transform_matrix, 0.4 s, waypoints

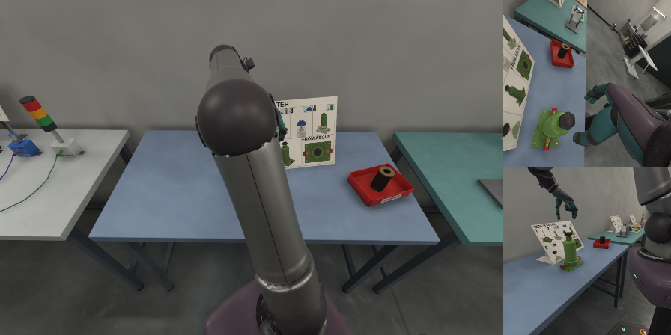R 475 -176 312, 0 0 -100, -76 -65 0, 72, tips 15 4 125, 24 91 126, 6 91 126, -10 40 66, -22 39 59. Base. Camera 13 116 743, 60 -32 -73, -47 -88 0
matrix: 0.654 -0.756 0.001 0.475 -0.756 -0.654 0.004 -0.176 -0.002 -0.003 -1.000 0.312; gripper: 0.072; thumb: 0.015 0.004 0.125; index: 0.024 0.091 0.126; middle: 0.006 0.091 0.126; ring: -0.010 0.040 0.066; little: -0.022 0.039 0.059
base: 0.000 0.000 0.000

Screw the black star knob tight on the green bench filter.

done
